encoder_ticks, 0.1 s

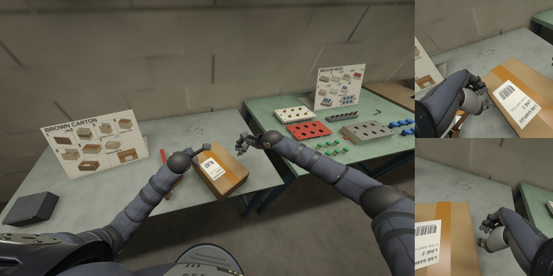R joints 57 35 -73 89 53 -49 50, 591 -75 937, -13 32 -94, 98 21 -7, 18, tips 15 30 125, 21 63 125, 4 63 125, -12 64 122, -28 66 109. L joints 10 17 -29 121 -3 -90 71, 486 120 943, 13 -32 -94, -86 -51 6, 18, tips 15 -31 124, 21 -64 126, 4 -63 125, -12 -64 122, -28 -66 109. Torso joints 800. Base. Head 9 47. Camera 129 12 1511, 67 11 -73, 16 -99 0
2695,2449,1214,3062,2655,1486,2619,18,15,30,125,21,63,125,4,63,125,-12,64,122,-28,66,109,2159,2239,1718,3423,2013,1029,2851,18,15,-31,124,21,-64,126,4,-63,125,-12,-64,122,-28,-66,109,800,0,0,2048,2151,2583

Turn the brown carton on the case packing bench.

2724,2395,1203,2916,2814,1536,2377,18,16,30,125,21,63,125,4,63,125,-12,64,122,-28,66,109,2104,2200,1684,3445,1893,986,2932,18,15,-31,124,21,-64,126,4,-64,125,-12,-64,122,-28,-66,109,800,0,0,2048,2151,2583
